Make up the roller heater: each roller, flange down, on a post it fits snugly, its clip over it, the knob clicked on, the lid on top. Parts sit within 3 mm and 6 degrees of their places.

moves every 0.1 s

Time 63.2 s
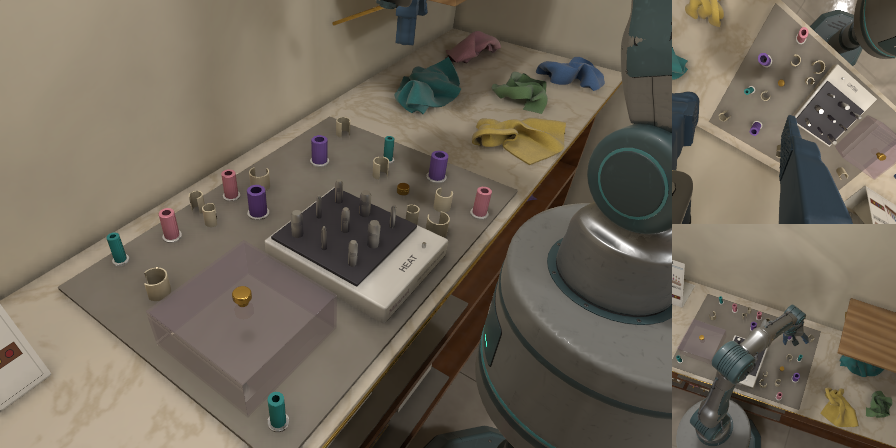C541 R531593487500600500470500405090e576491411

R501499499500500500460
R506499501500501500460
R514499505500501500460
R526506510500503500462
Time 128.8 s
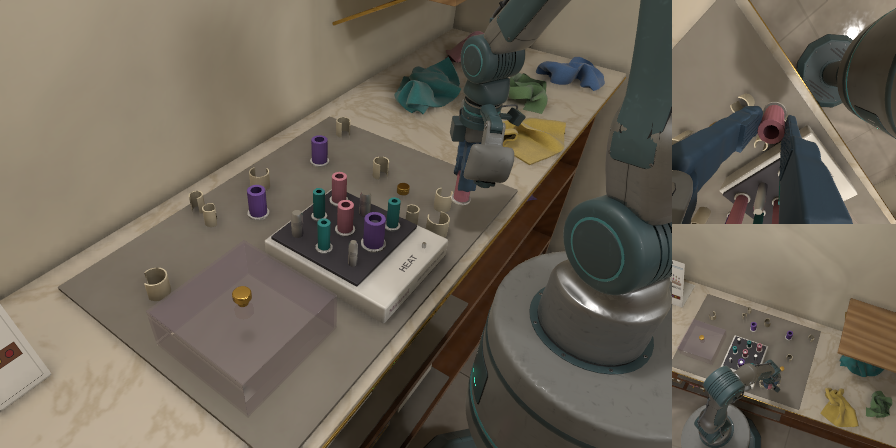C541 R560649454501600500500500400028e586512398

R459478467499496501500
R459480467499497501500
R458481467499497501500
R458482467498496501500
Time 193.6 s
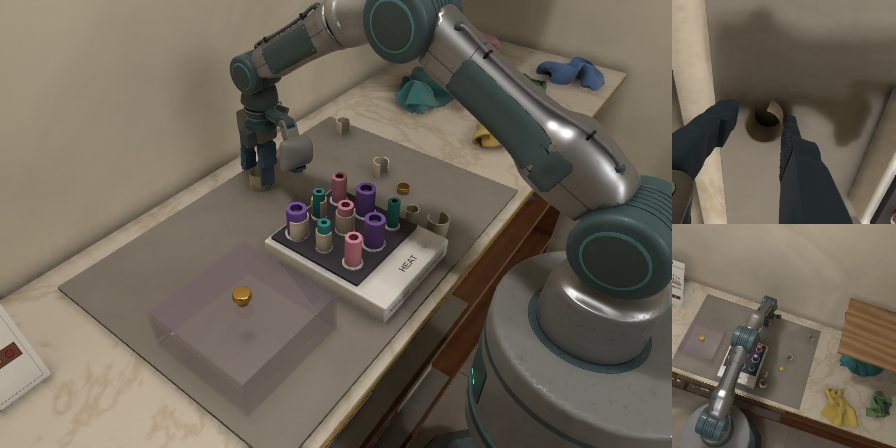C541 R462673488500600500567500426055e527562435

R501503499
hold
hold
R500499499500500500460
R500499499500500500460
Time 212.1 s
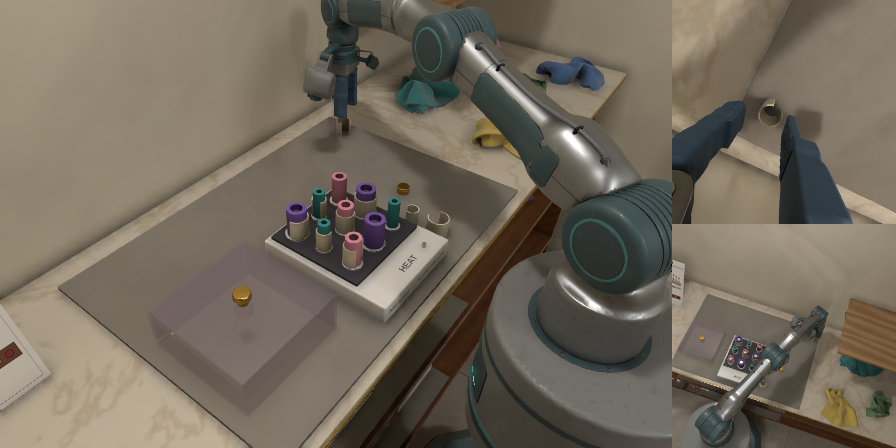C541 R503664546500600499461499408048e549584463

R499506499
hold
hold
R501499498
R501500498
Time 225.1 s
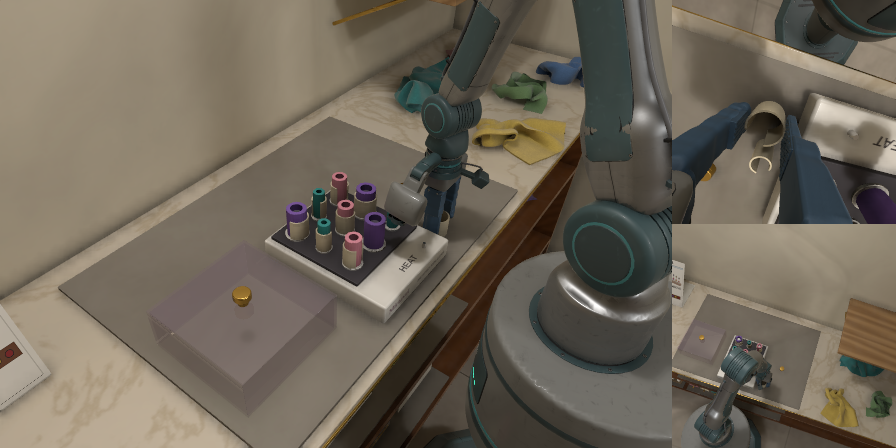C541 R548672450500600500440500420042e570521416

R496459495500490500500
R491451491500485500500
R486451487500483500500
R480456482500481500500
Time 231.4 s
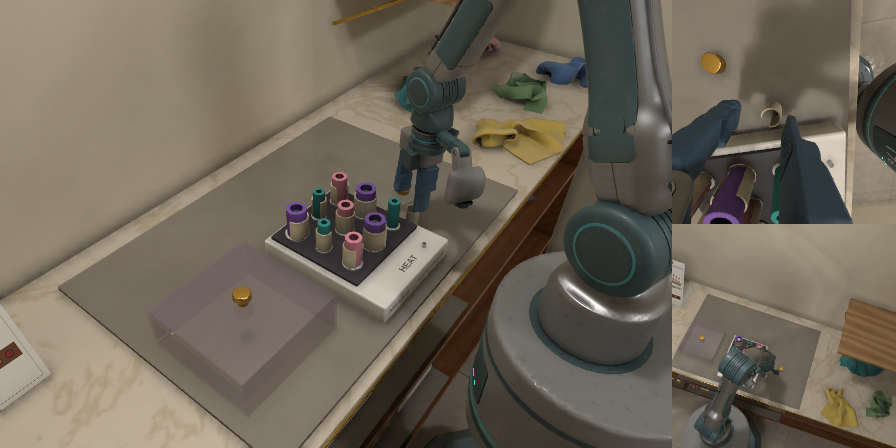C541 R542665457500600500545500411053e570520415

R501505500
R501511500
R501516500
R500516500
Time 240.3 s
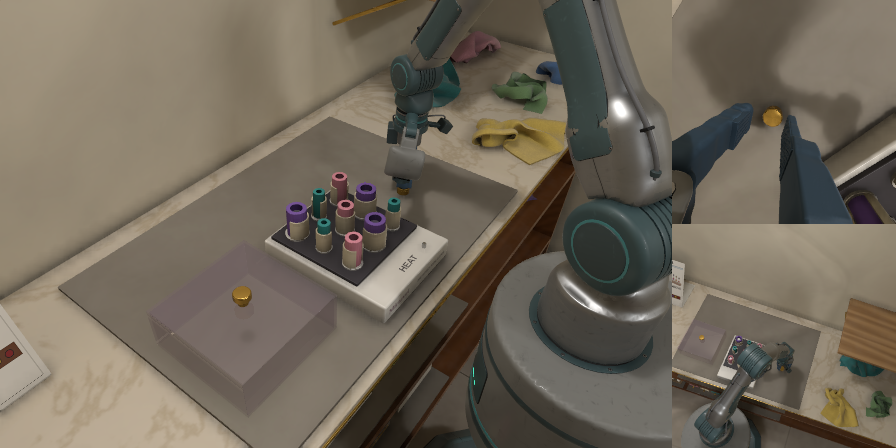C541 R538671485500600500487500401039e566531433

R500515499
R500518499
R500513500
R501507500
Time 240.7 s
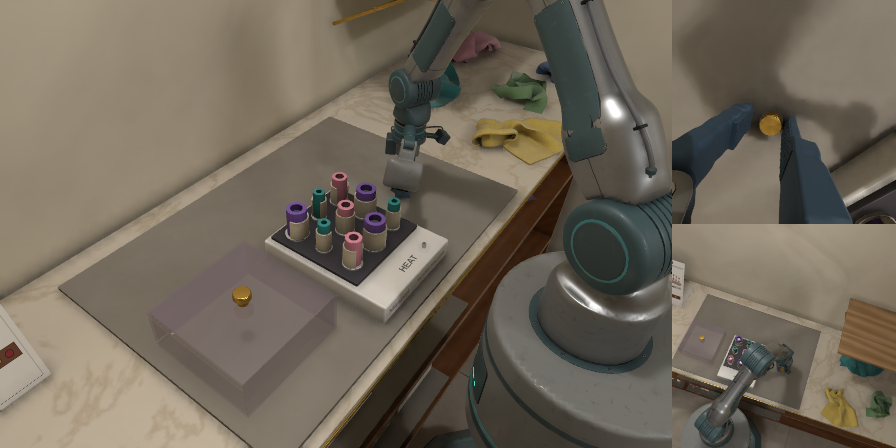C541 R537678485500600500487500401039e564535437

hold
hold
hold
R501498499500500500461
hold
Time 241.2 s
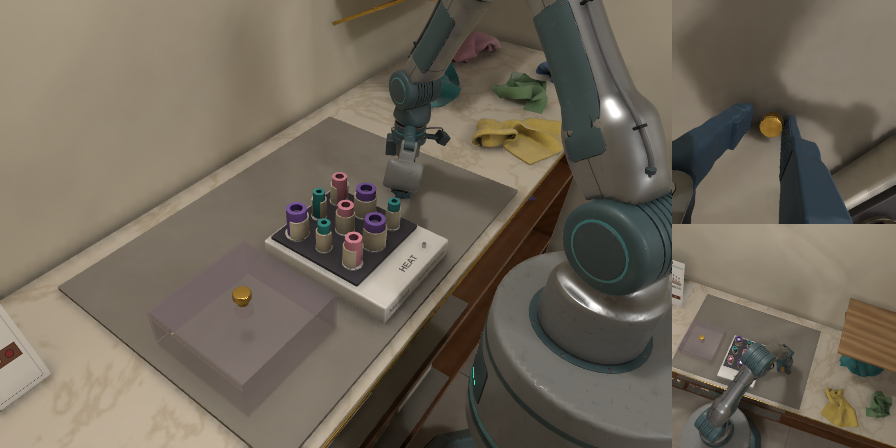C541 R538678485500600500487500401039e563535437

hold
R500499499
hold
hold
R501495499500501501500
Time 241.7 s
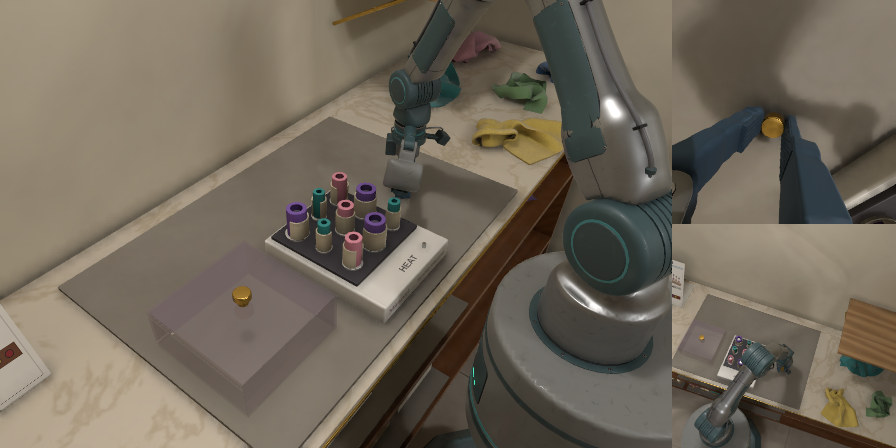C541 R537678485500600500487500401027e563535437

R501487497500503501500
R501476490500506500500
R501466479500510500500
R501461468500514500500
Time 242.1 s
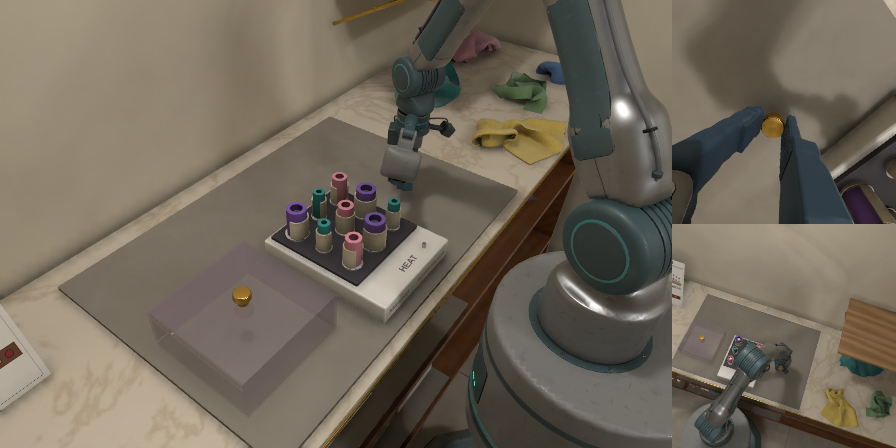C541 R538668480500600500476500403027e566530431

R501461461500516500500
R501465458499518500500
R501470456499518500500
R501473455499518500500
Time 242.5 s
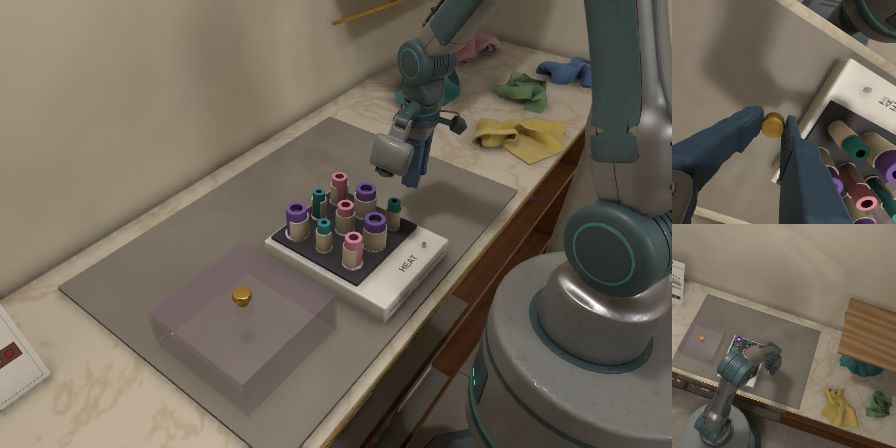C541 R538655463500600501453500412027e572519413

R502475453499518500500
R502478451498519500500
R501482449498519500500
R501491451499517500500
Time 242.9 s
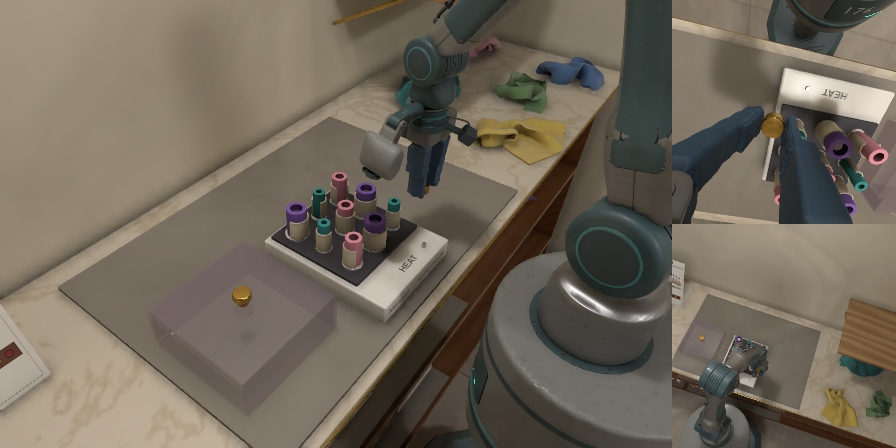C541 R538647444500600500431500428027e579513397

R501503456499514501500
R501515468499510501500
R501525482499507501500
R500526492499504500500
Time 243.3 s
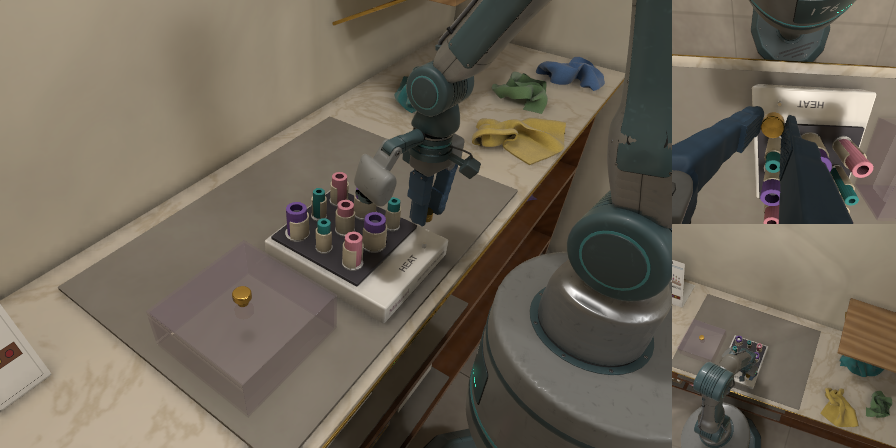C541 R538654433499600499422499438027e579512393

R500520497499502500500
R501510499
R502504499
hold
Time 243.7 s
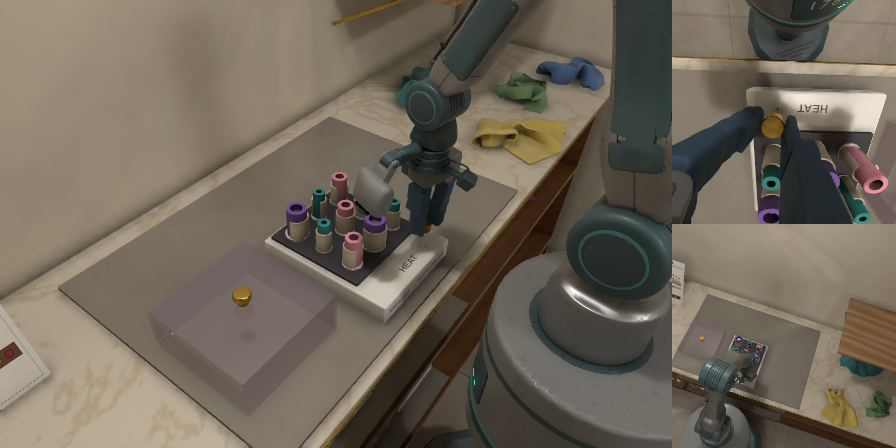C541 R538658432499600499421499438027e575513397

hold
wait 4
R503505496
R504512492
R504515493
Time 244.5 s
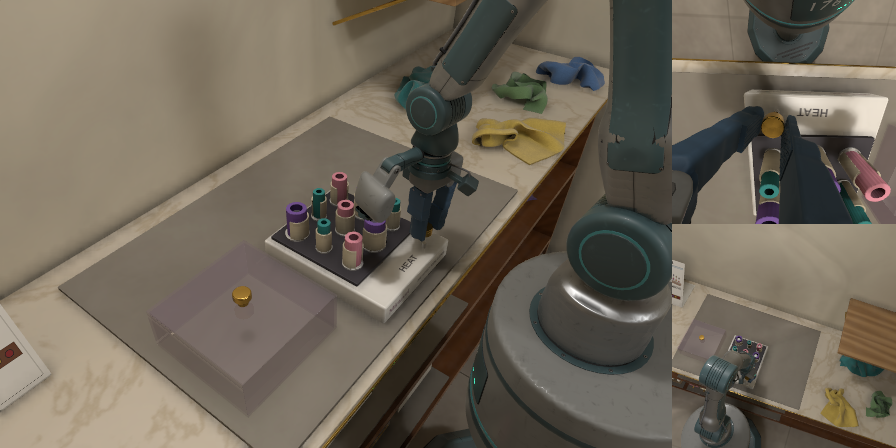C541 R539661431500600499421499438027e574514399

R502514497
R501511499
R501509499
R501507499
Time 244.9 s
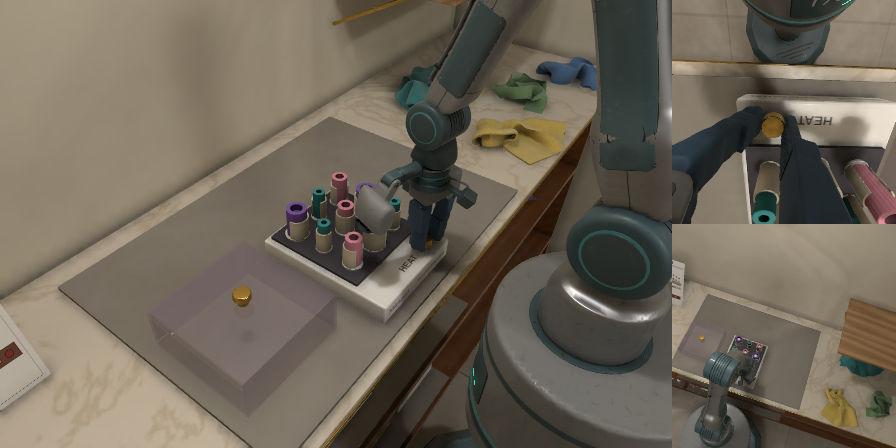C541 R539666430500600499421499438027e570516402

R501507499
hold
hold
hold
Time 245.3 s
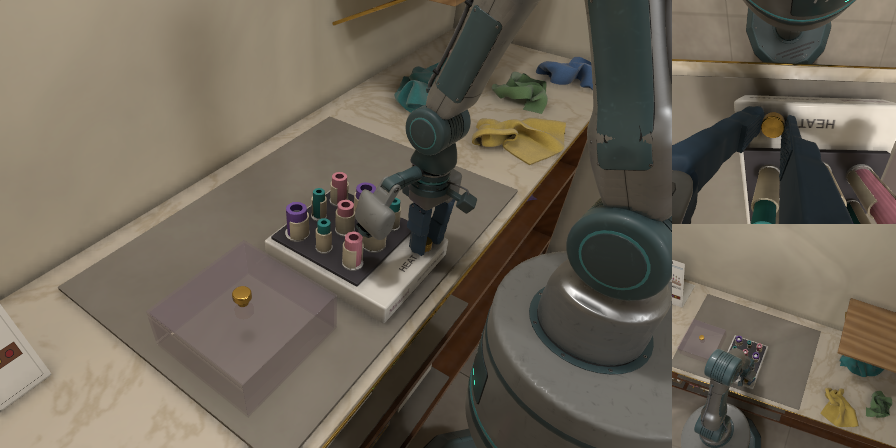C541 R539668430500600499421499438027e568517404

R500499499
R500498499
hold
hold
hold
R500497499500500500515
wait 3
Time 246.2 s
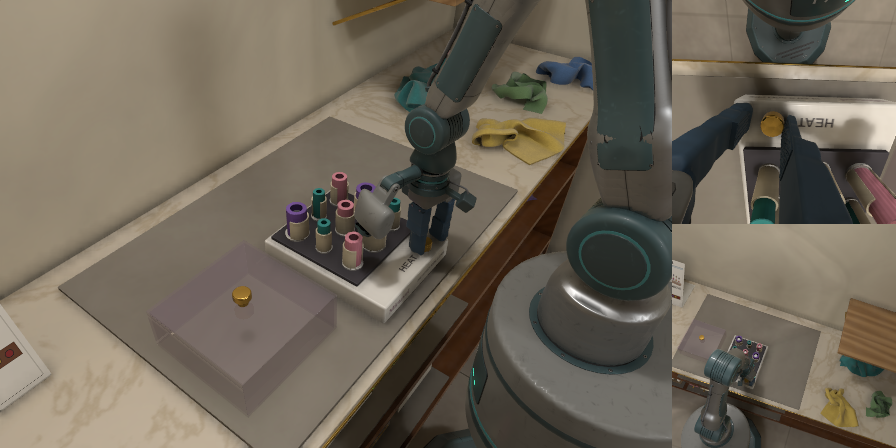C541 R539667430500600499421499438042e568516403

hold
hold
R500495498
R498487497
R492476494
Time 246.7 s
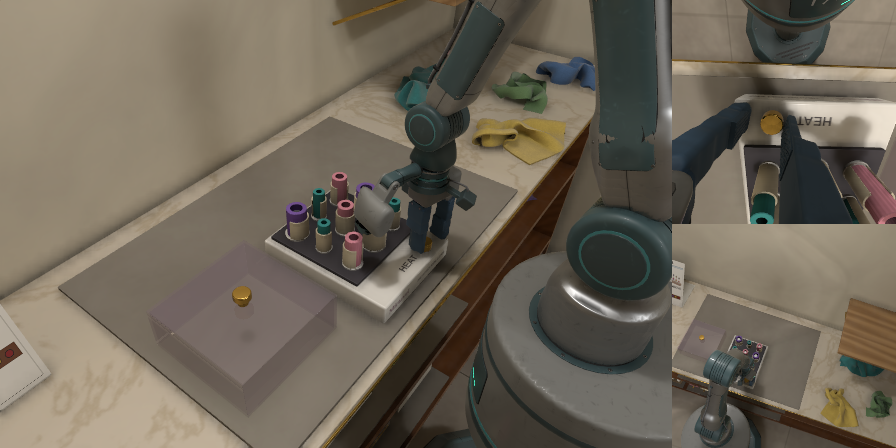C541 R539665430500600499421499438042e570516401

R483465489
R474461483500499500500
R466464478
R460471475500498500500
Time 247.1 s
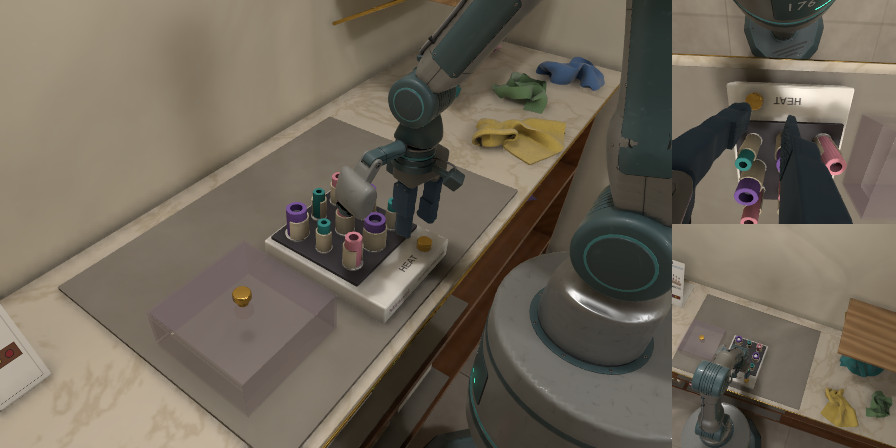C541 R529651424500600500422500438042e577512390

R457476473
R455480472
R455484472499499501500
R454487471499498501500
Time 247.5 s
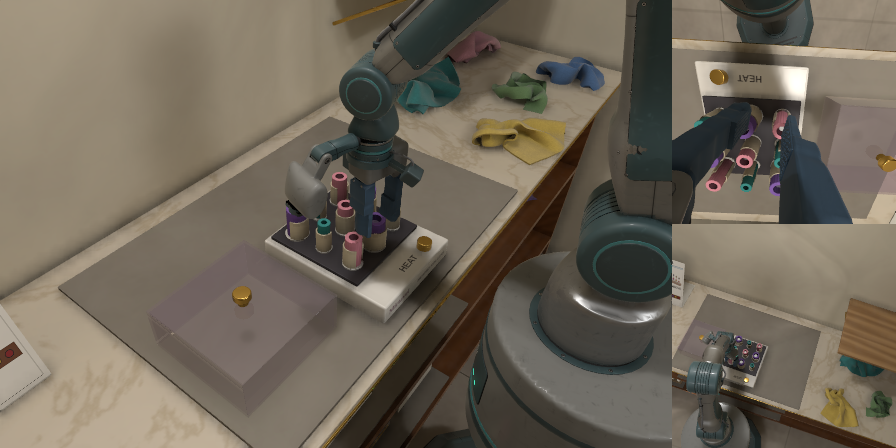C541 R511643414500600500423500437042e573512387

R453490471
R452492471
R452494471500499501500
R453497471500498501500
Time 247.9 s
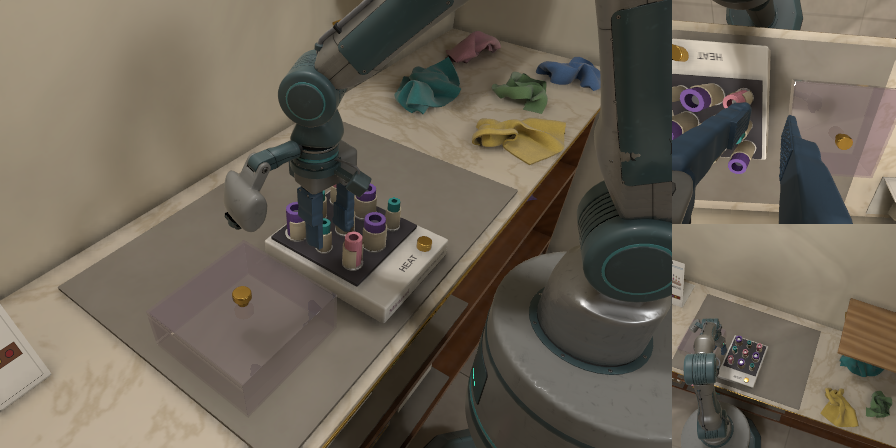C541 R491639402500600501424501435042e563515385

R453499470
R453503471
R453506472499499501500
R459512475
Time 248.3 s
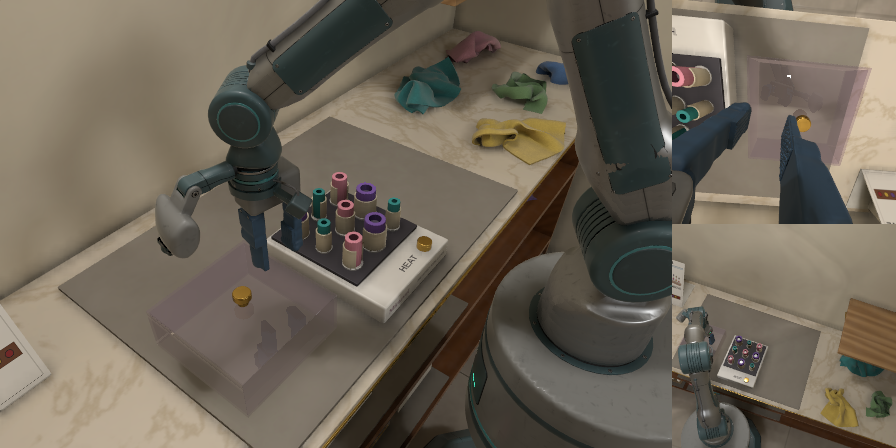C541 R472640391500600501425501434042e549521382

R467517480500499501500
R479518487500499501500
R491516495
R498510499
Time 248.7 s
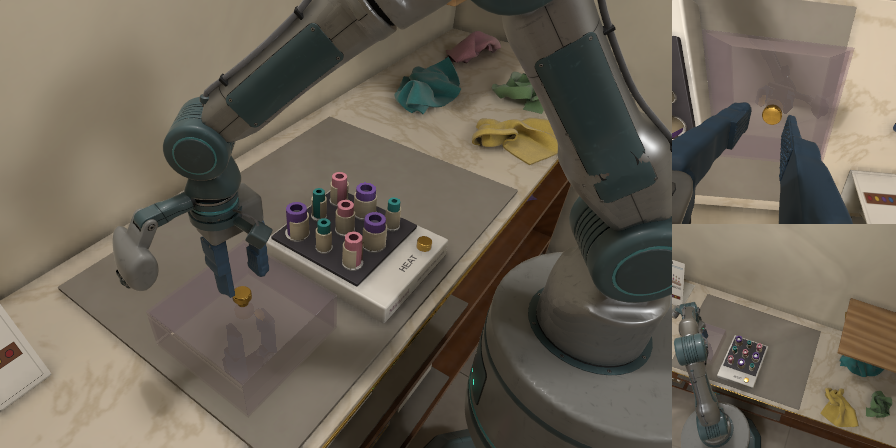C541 R461647385500600501426501433042e539527380

hold
R501500501
hold
hold
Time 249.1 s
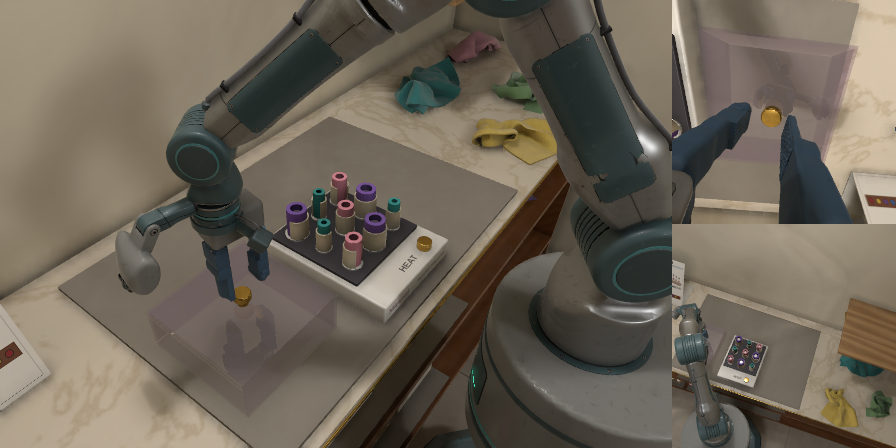C541 R462649385500600501426500433042e538527381

R501499500
hold
R501499501
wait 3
R501507501
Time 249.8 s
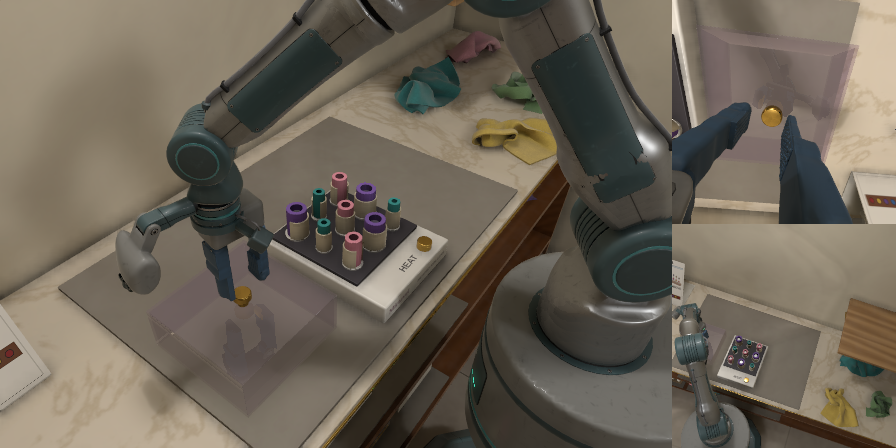C541 R462649385500600501426500433042e538527381

R501515501
R501518501
R502514501
R502507501
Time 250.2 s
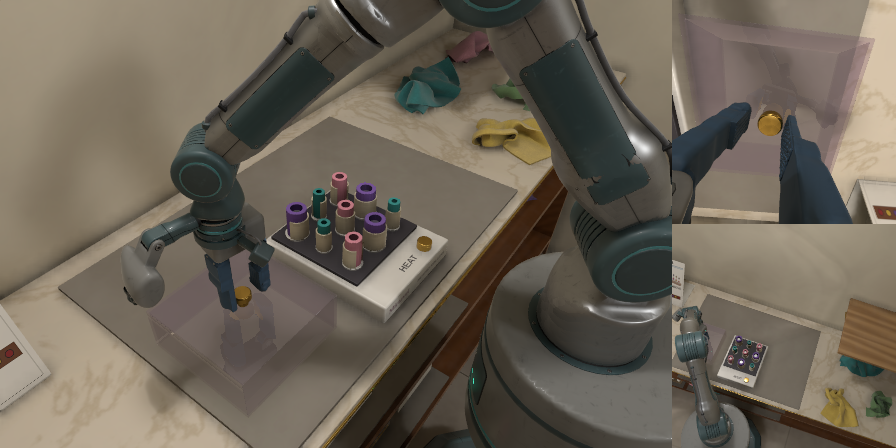C541 R462656386500600501426500433042e535529381

hold
hold
hold
R502499500500500500460
R502499501500500500460
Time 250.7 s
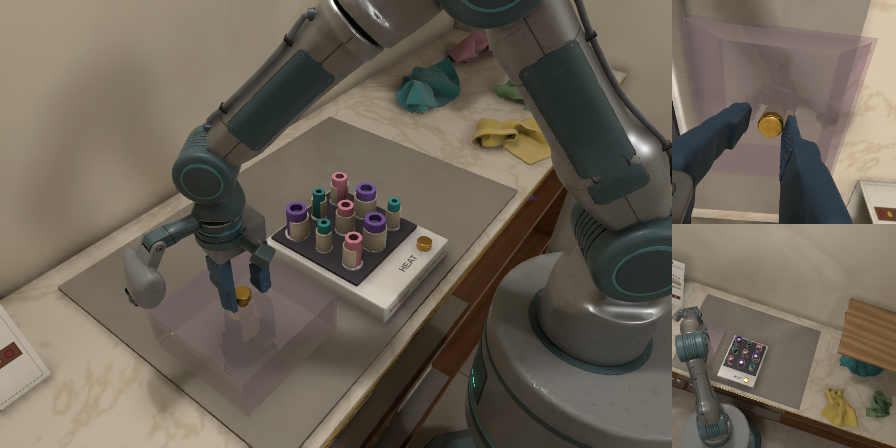C541 R462656386500600501426500433036e535529381

R502499501500500500460
hold
hold
hold
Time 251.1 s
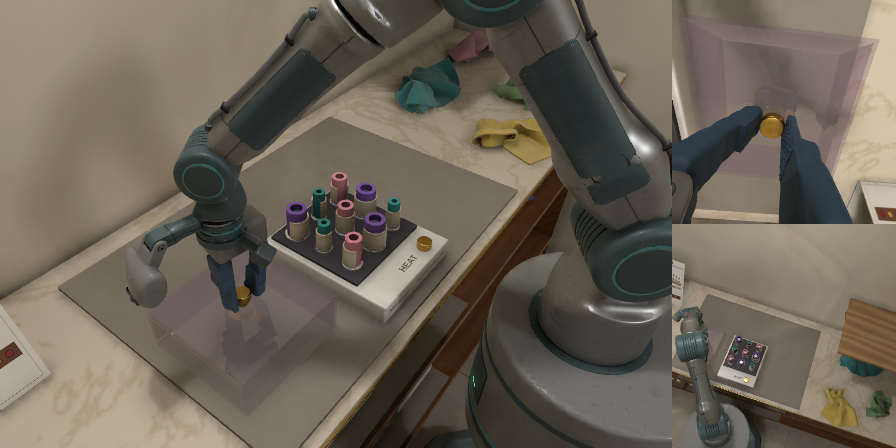C541 R462656386500600500426500433028e535529381

R501494500
R501485500
R502471502
R505457506
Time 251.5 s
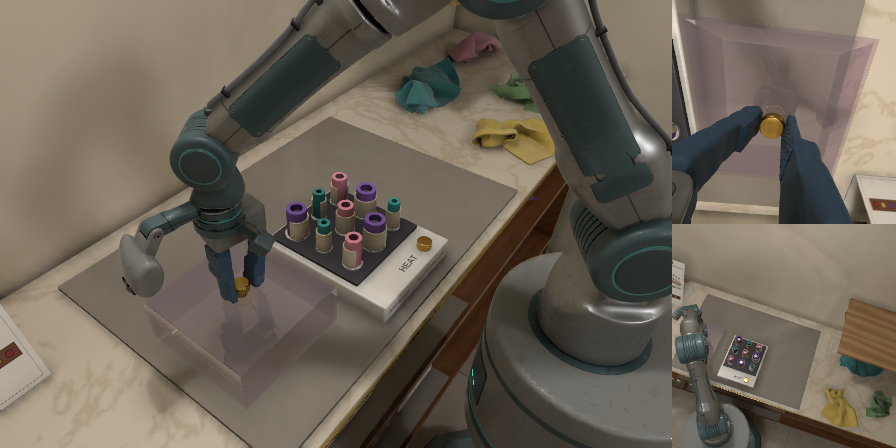C541 R462649386500600501426500433028e538527381

R510449513
R515448520
R521453527
R525459532
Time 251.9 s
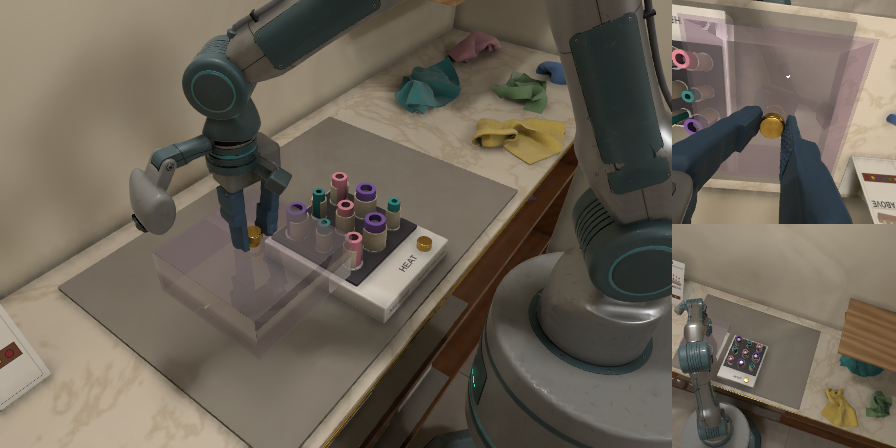C541 R469629395499600500426500433028e551520383

R529466537
R531473540
R533479543
R533484544
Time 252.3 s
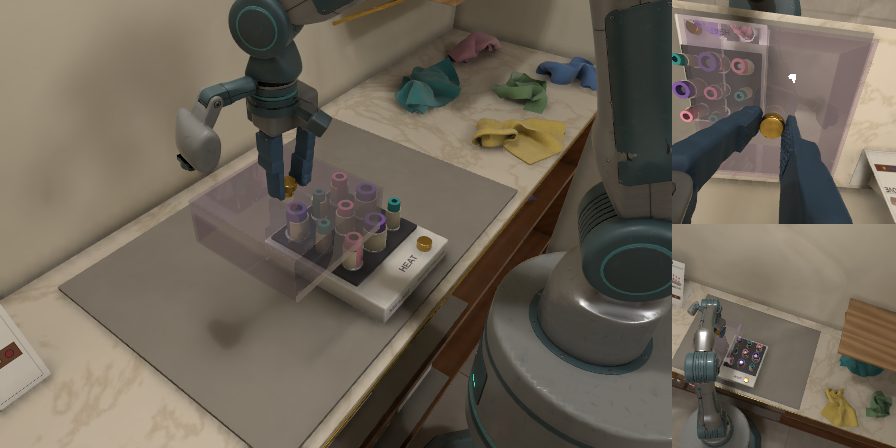C541 R481619411499600500426499433028e563515386

R534489545
R535493545501499499500
R535497544
R534501543
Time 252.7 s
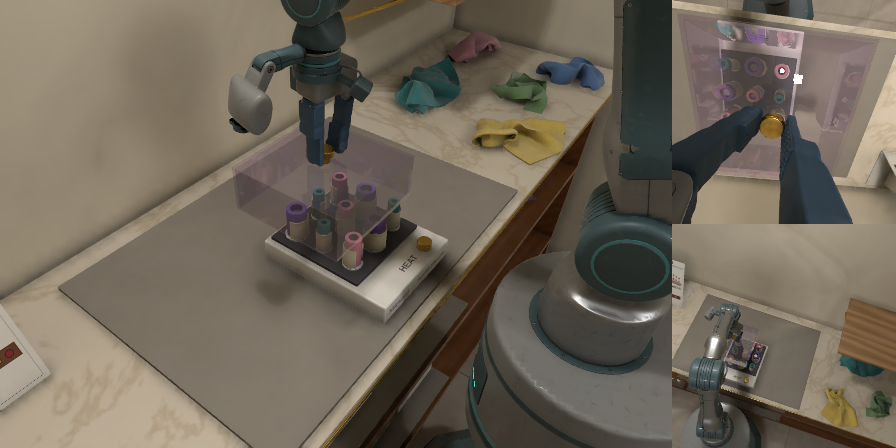C541 R495617429499600500427499432028e572513389

R529507537
R522511528
R513513517
R506513507
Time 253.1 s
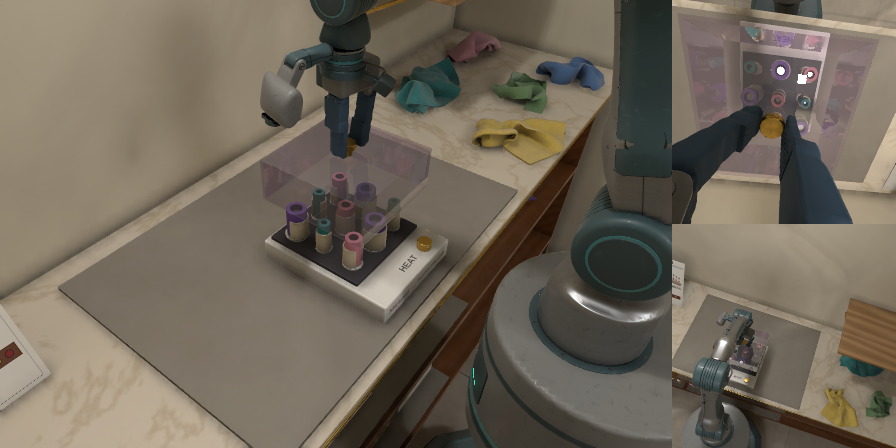C541 R503622439500600500426500432028e573513392

R502510501
hold
hold
hold
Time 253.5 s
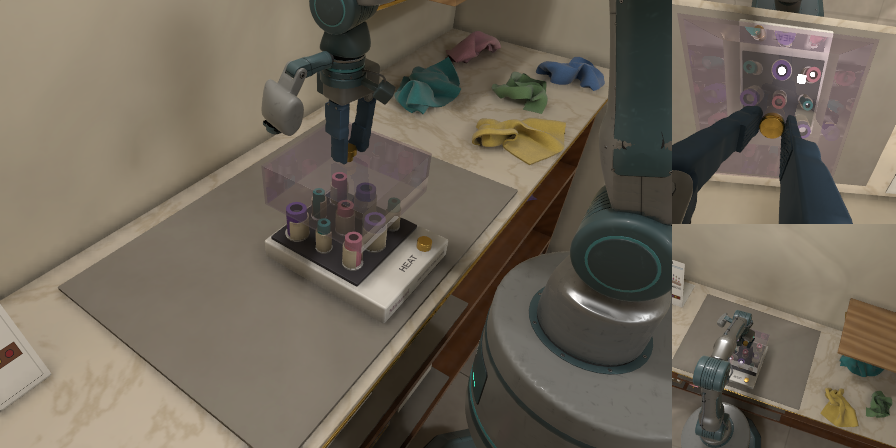C541 R503624439500600501426500432028e572513393

hold
R500505499
R500513499
R500523499
R501527499
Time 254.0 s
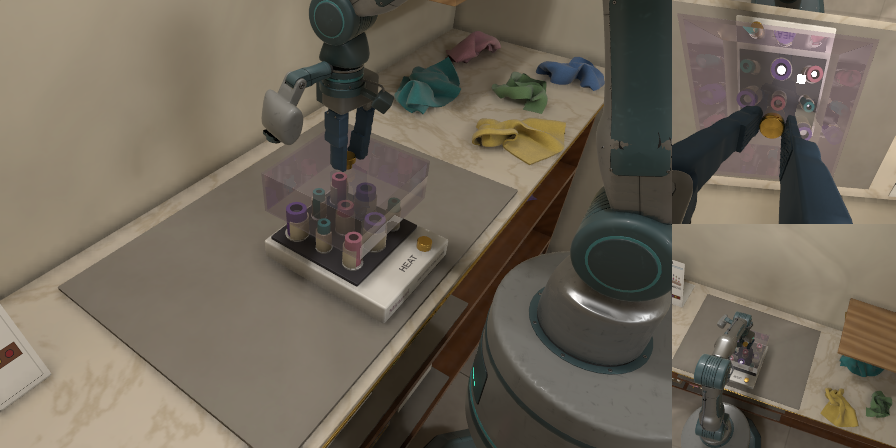C541 R502630439500600501426500432028e570514394

R502528499499500500500
R501524499
R501517499
R501510499
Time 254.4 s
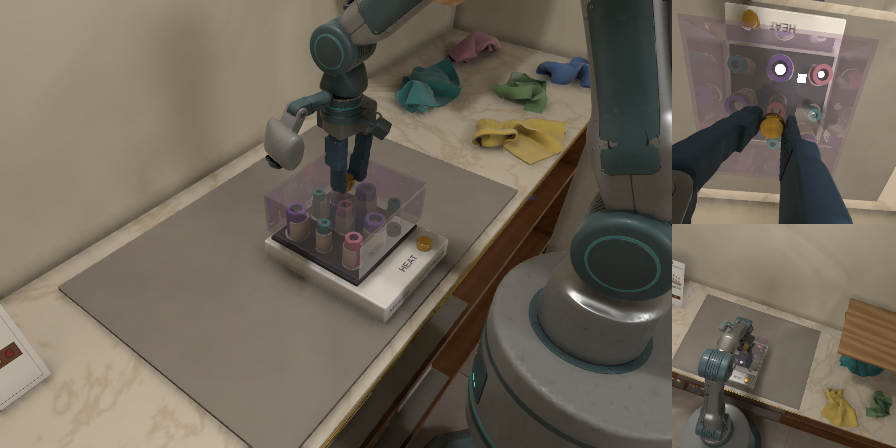C541 R502641439500600499426500432028e565516398

R501503499
hold
hold
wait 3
R500498498
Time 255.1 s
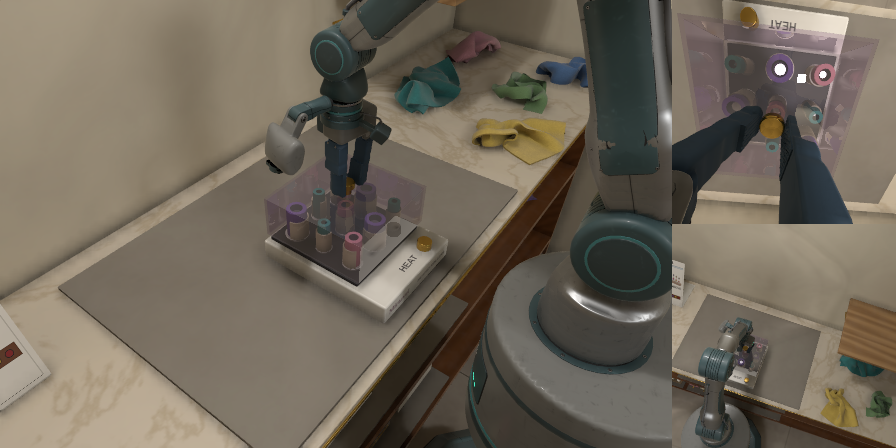C541 R502642439500600500426500432028e564517398

hold
hold
hold
R502500499
R502502498
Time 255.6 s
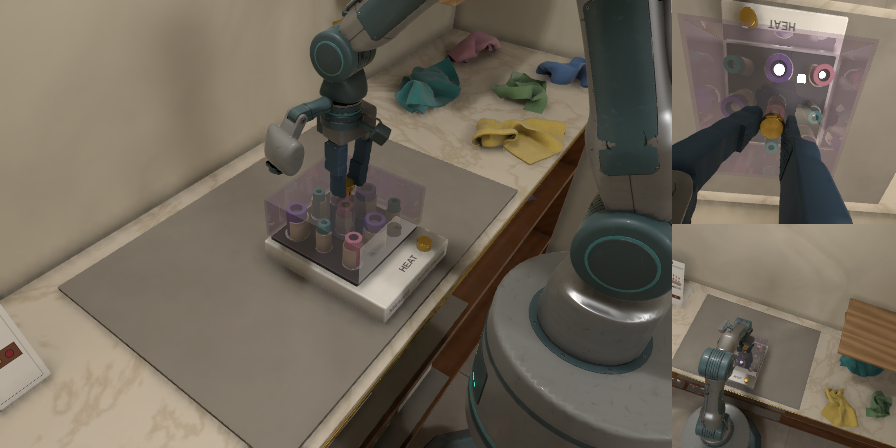C541 R503642439500600500426500432028e564517398

R502504498
R501505498
R501506499
R501506499
